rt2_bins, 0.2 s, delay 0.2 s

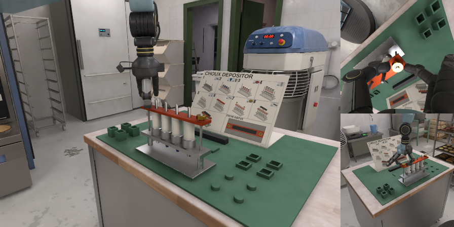R 567 259 1086, 5 3 -100, 77 63 6, 31, tips 0 -28 158, 30 121 160, 0 26 160, -30 122 159. Camera -15 -260 1277, 78 56 -28, 58 -82 -2

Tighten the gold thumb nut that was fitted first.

0 128 128 128 128 128 126 240 128 134 124 128 123 132 128 116 120 128 123 132
